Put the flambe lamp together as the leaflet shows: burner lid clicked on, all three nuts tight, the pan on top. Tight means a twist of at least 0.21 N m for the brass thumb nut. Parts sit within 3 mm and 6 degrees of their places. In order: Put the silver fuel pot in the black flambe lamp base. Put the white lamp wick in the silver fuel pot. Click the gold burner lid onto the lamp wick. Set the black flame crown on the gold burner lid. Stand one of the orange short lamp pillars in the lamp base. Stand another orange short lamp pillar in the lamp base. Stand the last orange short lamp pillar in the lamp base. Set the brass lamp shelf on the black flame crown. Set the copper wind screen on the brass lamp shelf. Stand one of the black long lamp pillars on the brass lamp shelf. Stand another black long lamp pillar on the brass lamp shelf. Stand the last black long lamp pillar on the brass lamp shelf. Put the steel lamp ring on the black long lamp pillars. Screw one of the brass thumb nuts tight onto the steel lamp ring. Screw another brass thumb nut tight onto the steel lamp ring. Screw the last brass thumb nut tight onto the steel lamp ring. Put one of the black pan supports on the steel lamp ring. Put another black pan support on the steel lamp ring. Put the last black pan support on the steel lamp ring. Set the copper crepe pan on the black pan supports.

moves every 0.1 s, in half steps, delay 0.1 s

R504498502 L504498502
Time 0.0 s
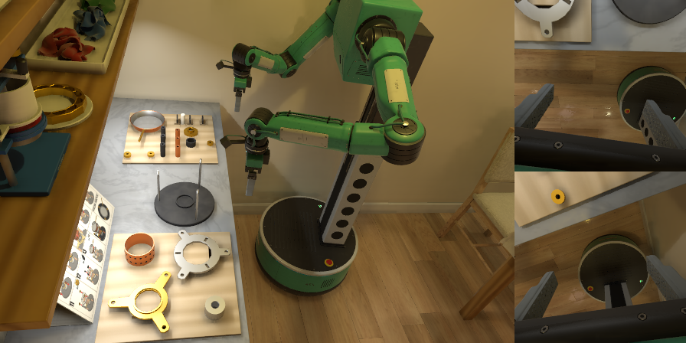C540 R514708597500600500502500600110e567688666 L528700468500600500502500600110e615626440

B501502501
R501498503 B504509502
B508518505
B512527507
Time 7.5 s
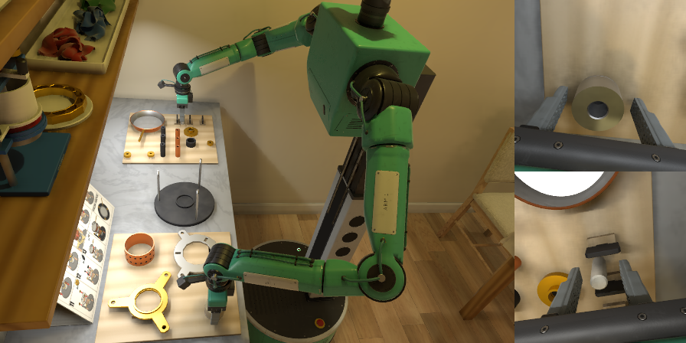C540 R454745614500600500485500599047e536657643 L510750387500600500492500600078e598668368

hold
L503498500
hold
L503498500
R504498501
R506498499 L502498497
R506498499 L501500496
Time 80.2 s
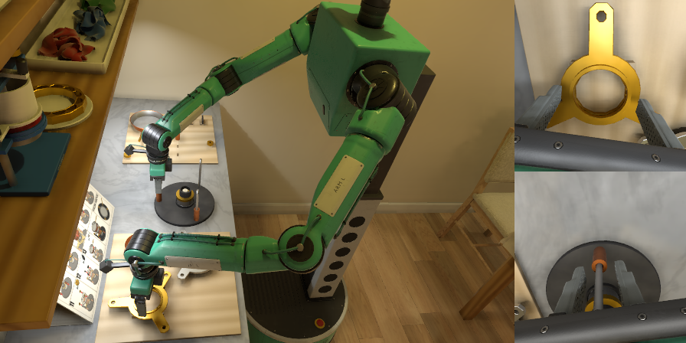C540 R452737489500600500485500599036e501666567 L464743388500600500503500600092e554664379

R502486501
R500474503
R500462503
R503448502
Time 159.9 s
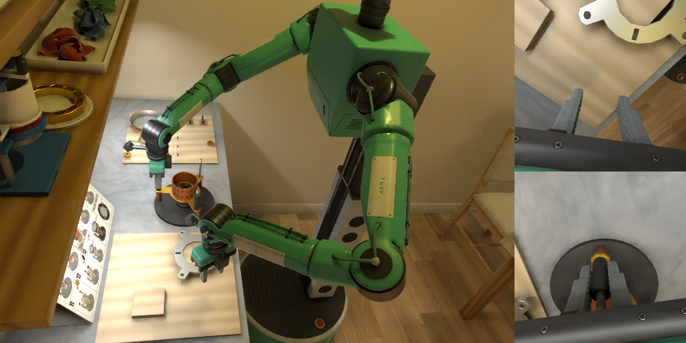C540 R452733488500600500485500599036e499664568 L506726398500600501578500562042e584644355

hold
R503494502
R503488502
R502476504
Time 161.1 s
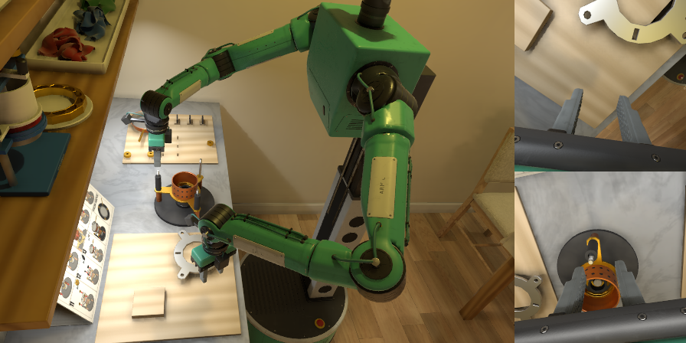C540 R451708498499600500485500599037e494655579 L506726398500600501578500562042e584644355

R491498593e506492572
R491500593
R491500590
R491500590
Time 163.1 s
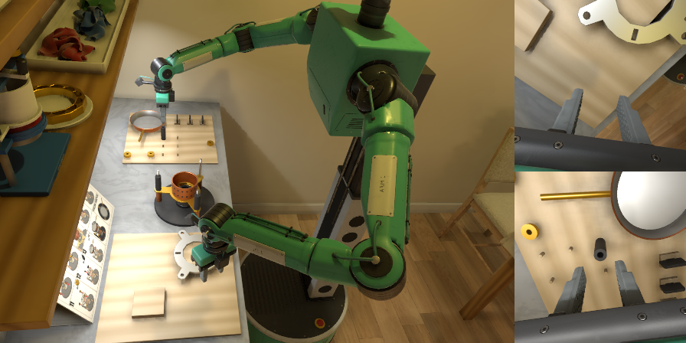C540 R439731582500600500485500599037e516652630 L506726398500600500578500562042e584644355

R501548498
R502540501
R502540501
R502540501e491512481
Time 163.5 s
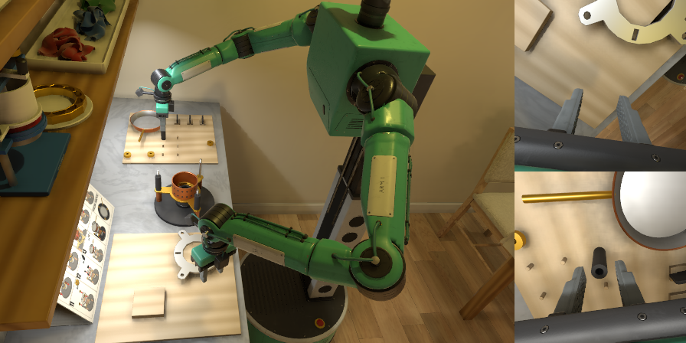C540 R439741581500600500485500599037e516656626 L506726398500600500578500562042e584644355

R502538501
R500530500
R501522498
R502512501
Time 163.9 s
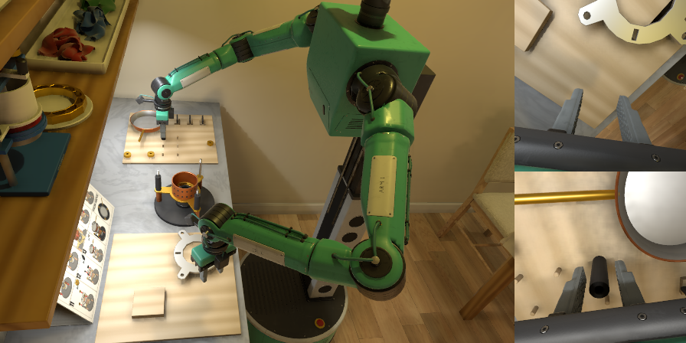C540 R439748581500600500485500599037e515658624 L506726398500600500578500562042e584644355

hold
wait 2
R503498500
R503498500500500500464
R503498500
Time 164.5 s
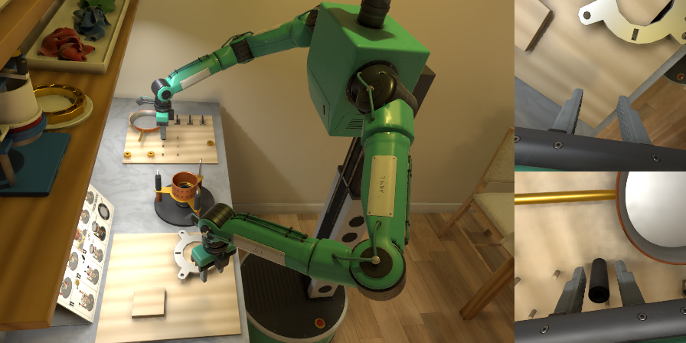C540 R439749581500600500485500599035e515659623 L506726398500600500578500562042e584644355

hold
hold
hold
R503496500
R503494500
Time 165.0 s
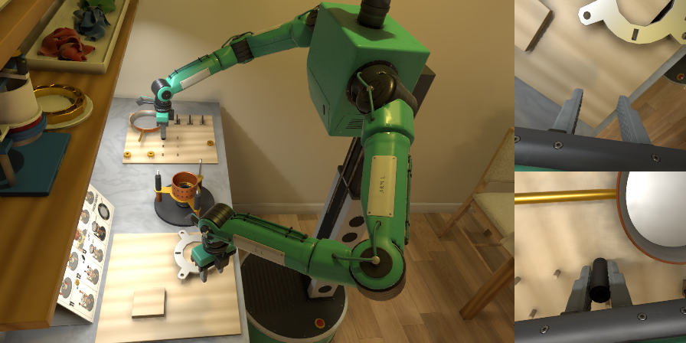C540 R439749581500600500485500599019e515659623 L506726398500600500578500562042e584644355

R502492501
R500490500
R502488501
R503486502
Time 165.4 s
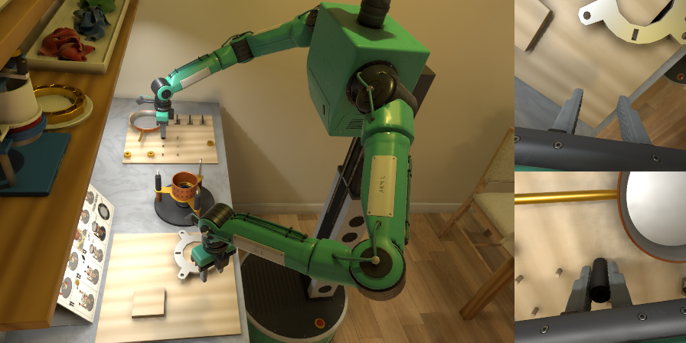C540 R439747581500600500485500599019e515658624 L506726398500600500578500562042e584644355

R503484502
R502484501
R502484501
R503484500
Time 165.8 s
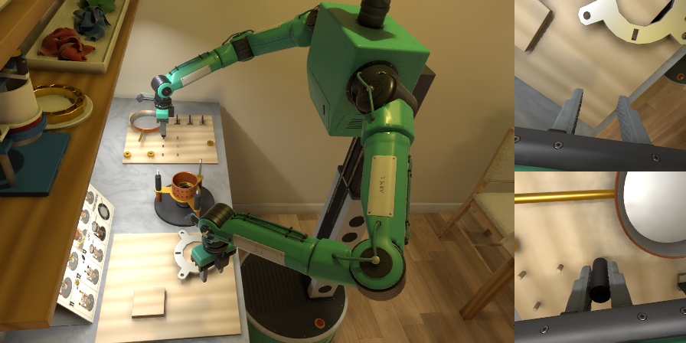C540 R439744581500600500485500599019e515657625 L506726398500600500578500562042e584644355

R501486498
R501490498
hold
R502496501
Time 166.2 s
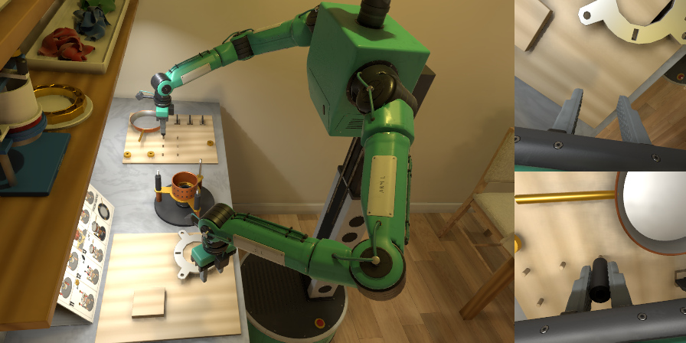C540 R439742581500600500485500599019e515656626 L506726398500600500578500562042e584644355

hold
hold
R503490500
R503482500
R503468502
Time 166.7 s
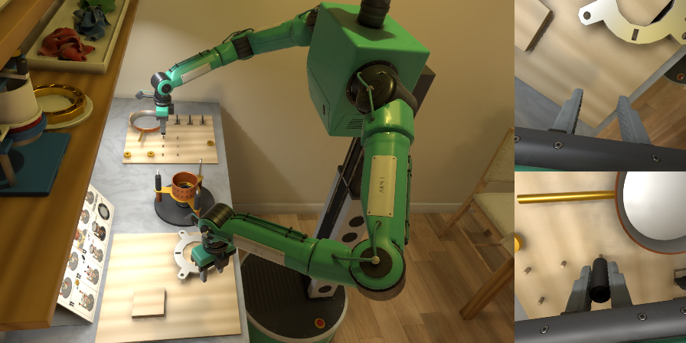C540 R439741581500600500485500599019e515655626 L506726398500600500578500562042e584644355

R503454502
R502436501
R501424498
R503412492
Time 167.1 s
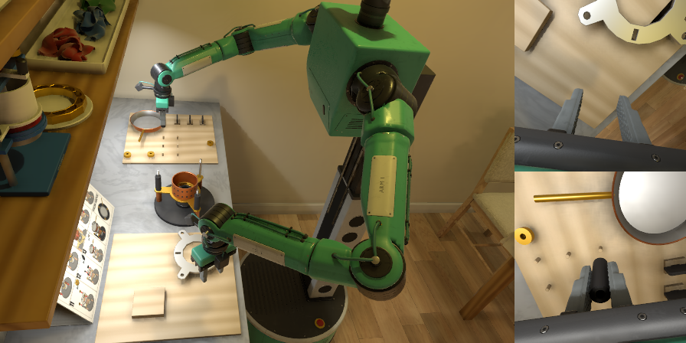C540 R439728581499600500485500599019e515651631 L506726398500600500578500562042e584644355

R510410483e492466514
R521416471
R532428457
R542446439
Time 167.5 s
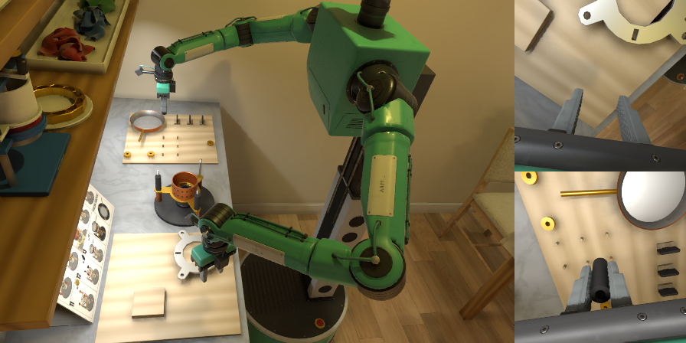C540 R443710575499600500485500599019e515645634 L506726398500600500578500562042e584644355

R548466428
R554484420
R557496420
R558500421e484518471
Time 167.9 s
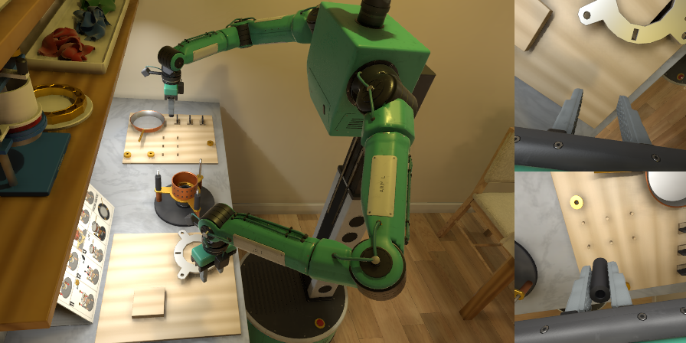C540 R455706556499600500485499599019e513647630 L506726398500600500578500562042e584644355

R557500423
R553498422
R551496424
R553496425
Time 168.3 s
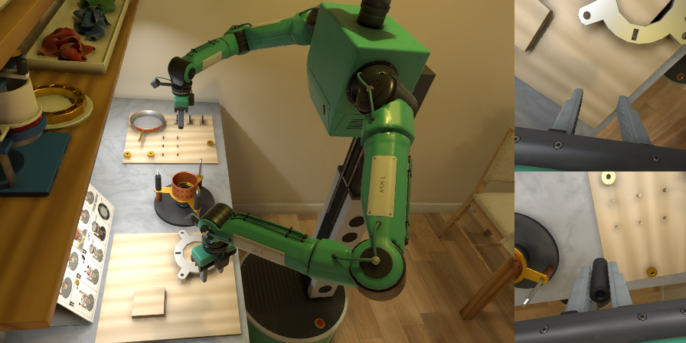C540 R467706538499600500485500599019e509652623 L506726398500600500578500562042e584644355

R552498426
R552498426e481520449
R553498425
R551498428
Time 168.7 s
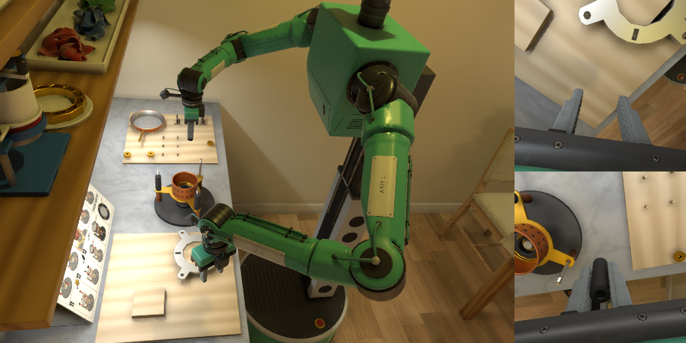C540 R476706524499600501485499599019e506657612 L506726398500600500578500562042e584644355

R544500433
R535502446
R529506461
R518512479
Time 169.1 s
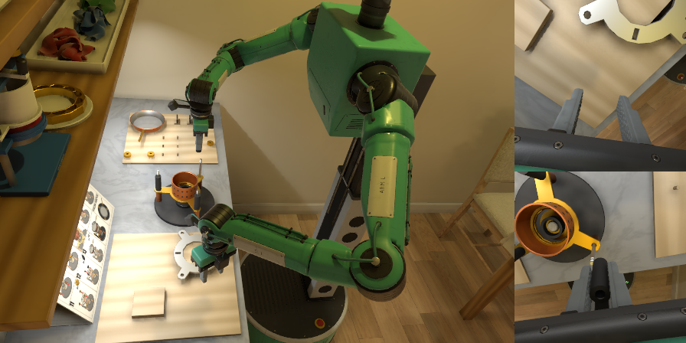C540 R484706511500600501485499599019e504661602 L506726398500600501578500562042e584644355

R512516491
R506516499
R503514502
hold
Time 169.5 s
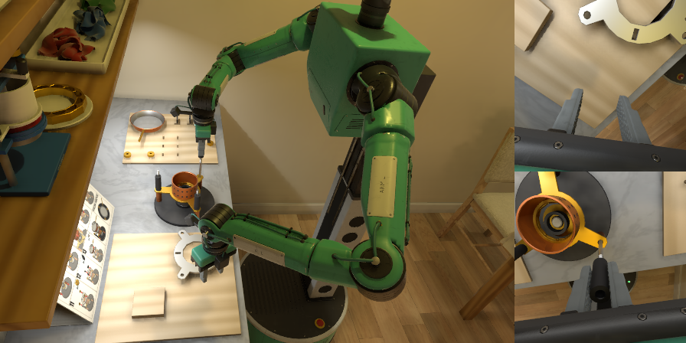C540 R485710510500600500485500599019e505663600 L506726398500600501578500562042e584644355

hold
R500498503
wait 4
R502498504
hold
hold
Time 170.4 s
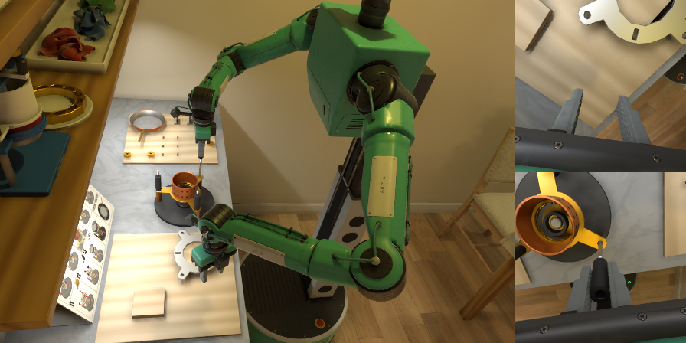C540 R485711510500600500485500599019e505663601 L506726398500600501578500562042e584644355

hold
R503500502500500500504 L501498508
R503502502 L501500518
R502504501 L501502533
R502504501 L501504543
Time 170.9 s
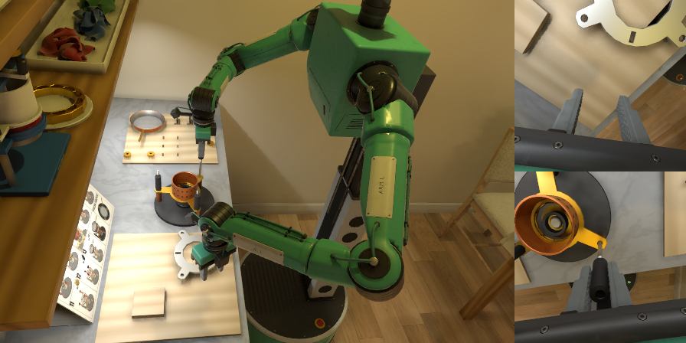C540 R485711510500600500485500599020e505664601 L506726401500600501578500562042e583646356

R503504502 L500506557
R503504502 L500506570
R502504504 L499508582
R503506502 L497510588
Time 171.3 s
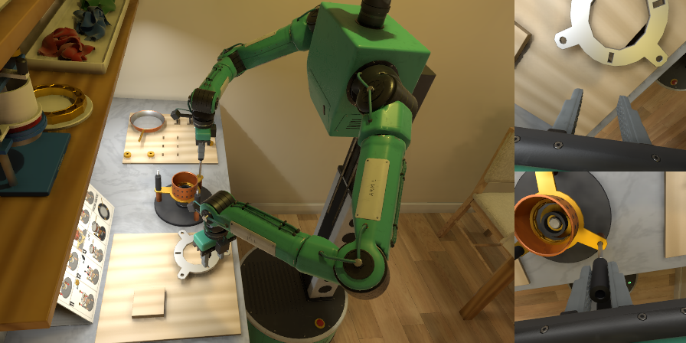C540 R485713510500600500485500599020e506664601 L505728416500600500578500562042e578653360

R503508502 L498510590
R503508502 L498512590
R502508501 L499524582
R502510501e497498500 L499538569
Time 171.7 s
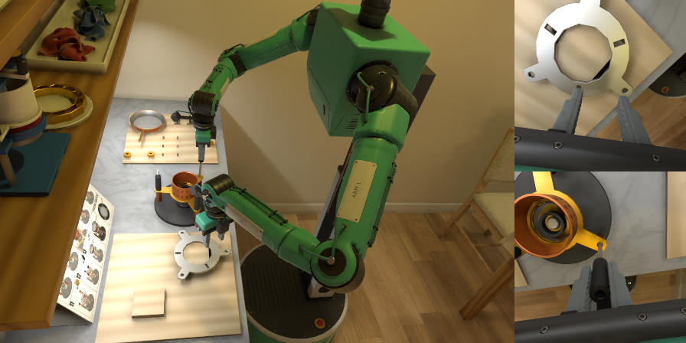C540 R486715510500600500485500599020e506665600 L504733436500600500578500562042e570663369

R502514501 L499548544
R500518503 L502548521
R502522501 L502540507
R502524501 L502532501
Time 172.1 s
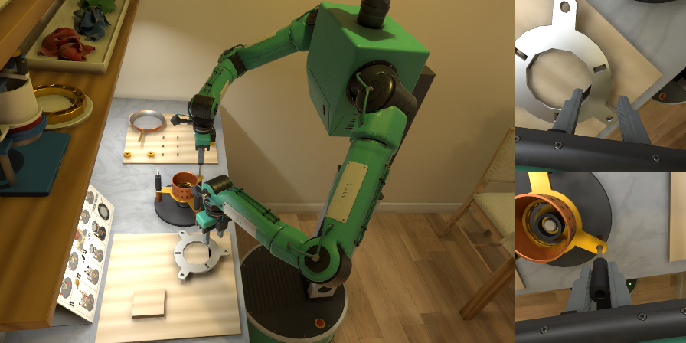C540 R485719510500600500485500599020e507666601 L504742440500600500578500562042e568669375

R503526502 L502528501
R503528502 L503524502
R502528501 L502520501
R502526501 L502514501
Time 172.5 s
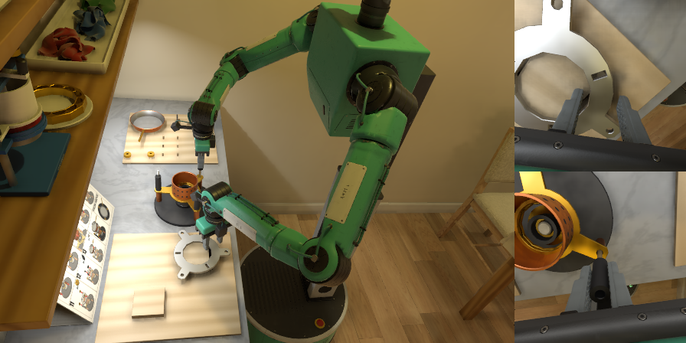C540 R485726510500600500485500599020e508668600 L504749441500600501578500562042e569671377

R503524502
R503524502
R502522504
R502518504
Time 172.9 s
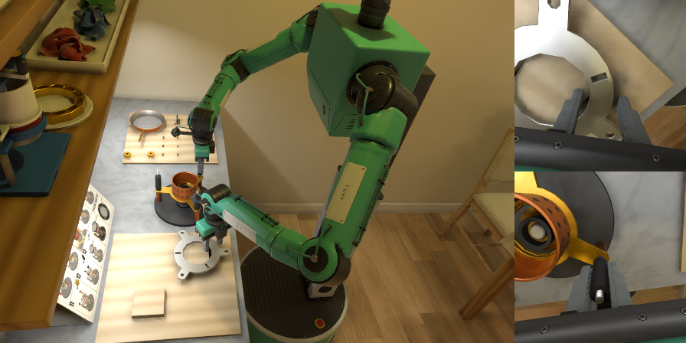C540 R485731510500600500485500599020e510670600 L504749441500600501578500562042e569671377

R503514502
R503510502
hold
hold
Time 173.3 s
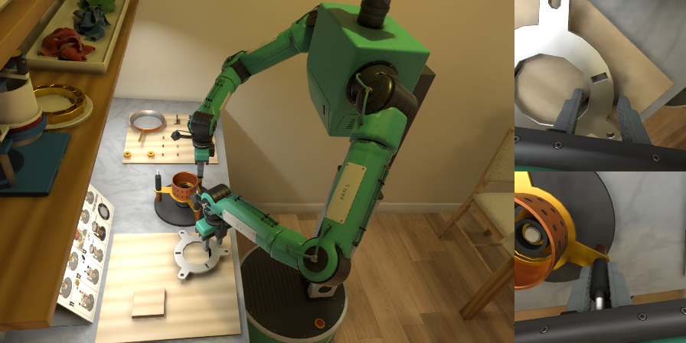C540 R486734510500600500485500599020e511671600 L504749441500600500578500562042e569671377

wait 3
L500500503
hold
hold
R503500502500500500517
L503498502
hold
L503498502500500500460
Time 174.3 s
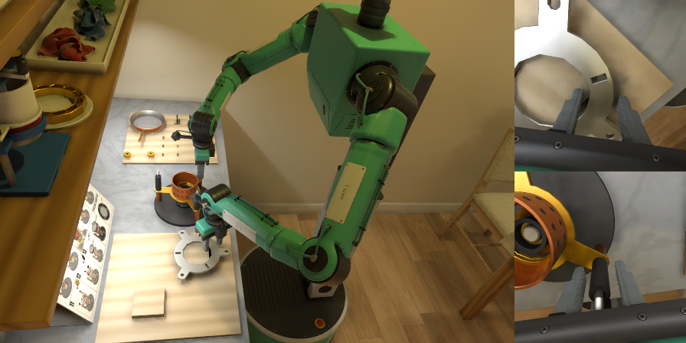C540 R486734510500600500485500599037e511671600 L504749441500600500578500562042e569671377

L502500501500500500460
L502500501500500500460
L502498501500500500490
R500496500 L502498501500500500490
R500492500 L502498501500500500490
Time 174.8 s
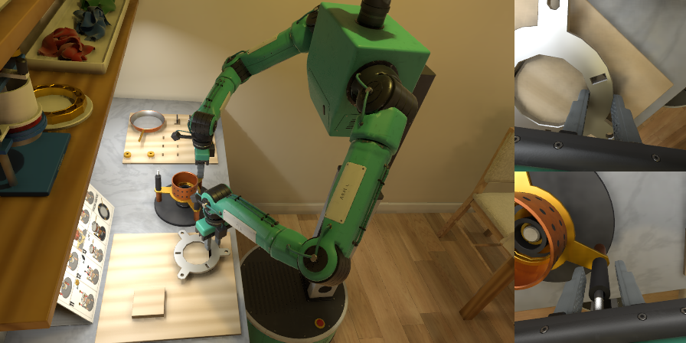C540 R486734510500600500485500599037e511671600 L504749441500600500578500562028e569672377

R502484501
R503470502
R502456501
R501440498e482476501
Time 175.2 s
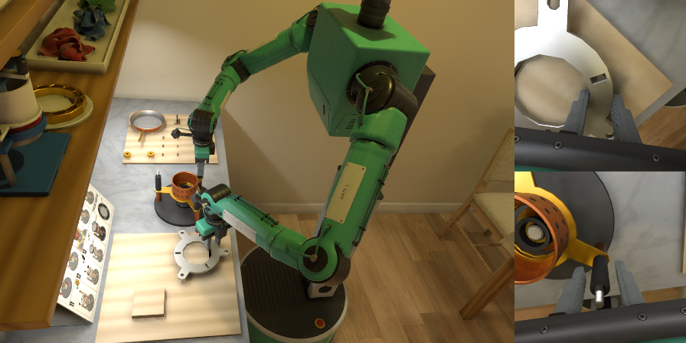C540 R486729510500600500485500599037e509669600 L504749441500600500578500562028e569672377

R503430500
R502426507500492500500
R504430515500484500500
R504452528500476500500
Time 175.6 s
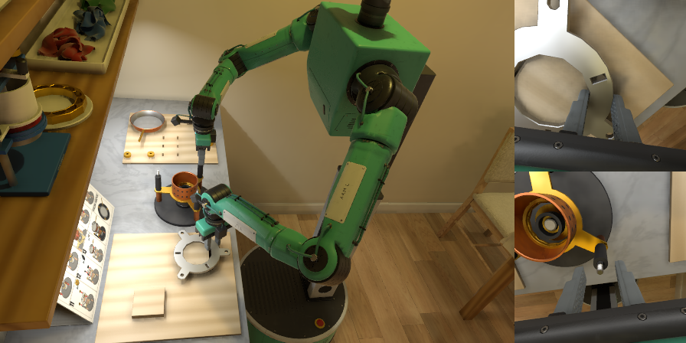C540 R486714511499600500481500598037e505663602 L504749441500600500578500562028e569671377

R506476539501470498500
R503492542500466500500
R503498540500466500500
R504502538500466500500
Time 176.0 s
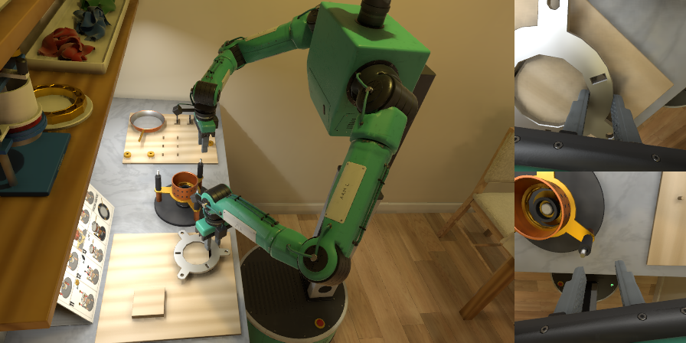C540 R486709520499600500456500590037e506658611 L504749441500600500578500562028e569671377

R504502535500466500500
R504502535500466500500
R504502535500466500500
R505502534500466500500
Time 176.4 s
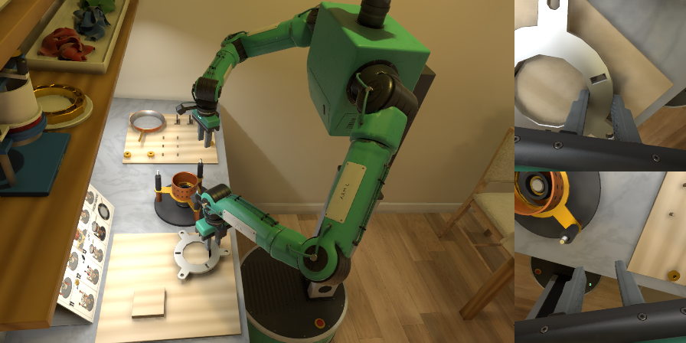C540 R487710526499600500436500577037e508654618 L504749441500600500578500562028e569671377

R505500534500466500500e504476528
R505500534500466500500
R505500534500466500508
R505500531500466500500
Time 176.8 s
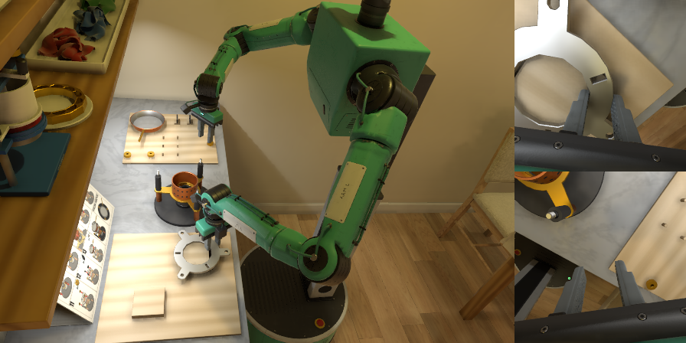C540 R487711533500600499419500558037e510650625 L504749441500600500578500562028e569671377

R503500530500466500500
R503500530500466500500
R506502529500466500500
R506502529500466500500
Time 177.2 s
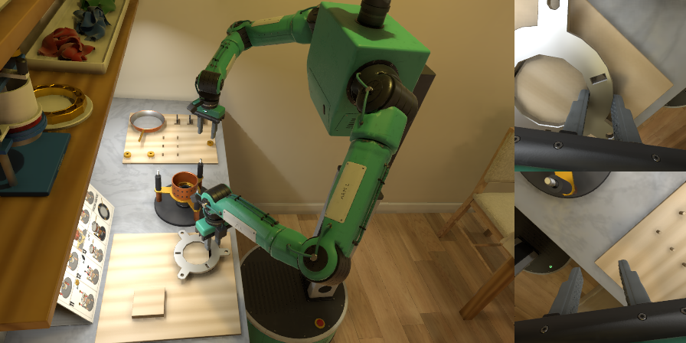C540 R488711540500600499406500535045e512646630 L504749441500600500578500562028e569671377

R504500528500466500500
R504500528500468500500
R504502528502468501500
R504500528500466500500
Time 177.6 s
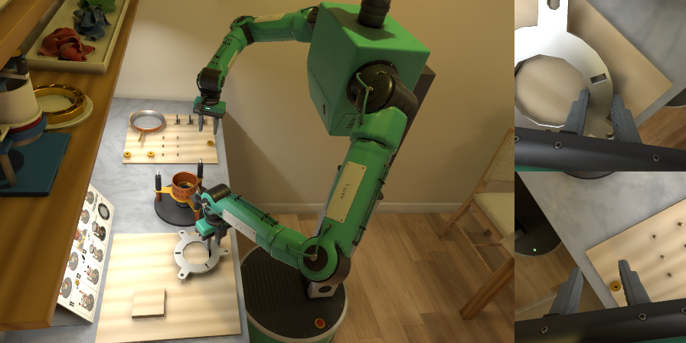C540 R488712546500600499400500510045e515643635 L504749441500600500578500562028e569671377

R504498528500466500500
R504500528500466500500
R503500527500466500500
R503502527500466500500
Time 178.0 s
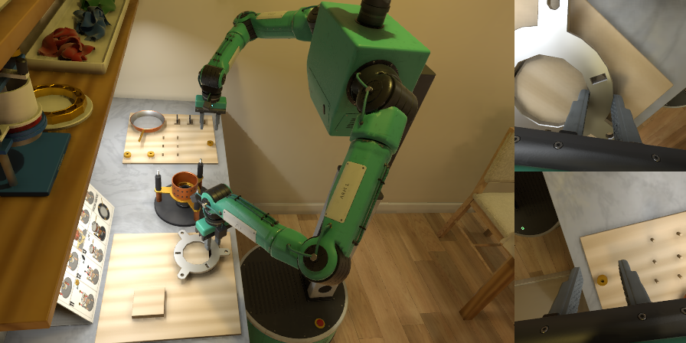C540 R489712553500600499402500480045e518639640 L504749441500600500578500562028e569671377

R503504527500466500500
R503504527500466500500
R504506528502466501500
R505508526502466501500e508484513
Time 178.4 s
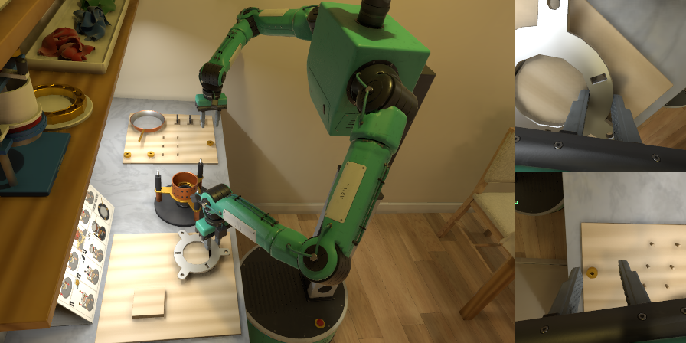C540 R489713558500600499409500458045e521636644 L504749441500600500578500562028e569671377

R504508525500466500500
R503510527500466500500
R504512525500466500500
R504514525500466500500
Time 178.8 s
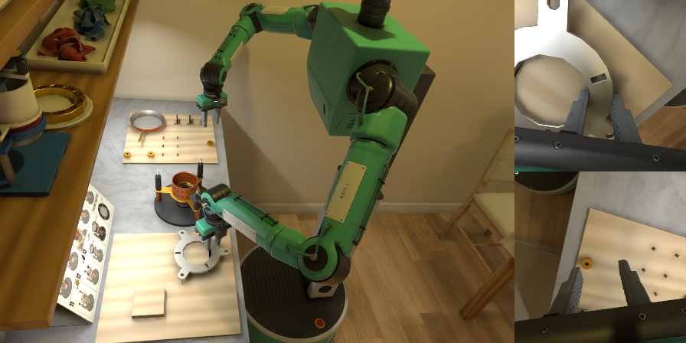C540 R489716564500600500423500436045e523634647 L504749441500600500578500562028e569671377

R502516524500466500500
R503516522500466500500
R503516520500468500500
R500520520500468500500
